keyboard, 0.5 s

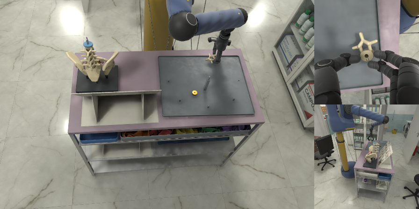R 450 1235 1085, 0 100 0, 17 0 99, 23, tips 0 -26 159, 15 26 161, -15 13 159. Base. Camera 2159, 5 86 51, 100 -6 0

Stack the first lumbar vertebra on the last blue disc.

> a1 r15 x15 thumb 0 -1 1 index 0 2 1 middle 0 -1 0
